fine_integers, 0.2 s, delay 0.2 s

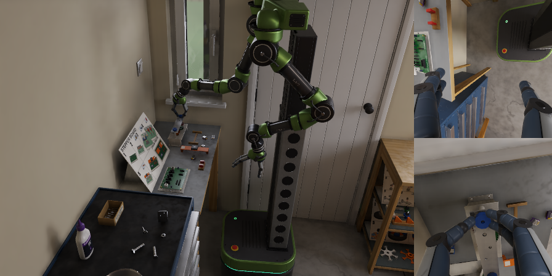R 553 -395 920, -5 0 -100, -99 12 5, 19, tips 0 -21 145, 12 13 146, -12 16 147. L 114 200 927, 38 -10 -92, -92 9 -39, 126, tips 0 75 145, 12 -74 147, -12 -74 147. Base. Camera 200 1792 2083, 7 -85 -52, -100 -8 0
55333,-39546,91998,20648,-23232,-528,1852,0,-2107,14492,1152,1316,14619,-1151,1593,14673,11406,20032,92677,-19255,21430,-4986,12610,0,7518,14543,1151,-7409,14653,-1152,-7409,14653,0,0,0

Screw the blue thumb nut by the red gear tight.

55390,-39414,92435,22683,-21313,-402,2231,0,-2332,14502,1151,1573,14629,-1151,1839,14680,11397,20059,92669,-19258,21431,-4998,12610,0,7520,14542,1152,-7410,14652,-1151,-7410,14652,20,-5,3
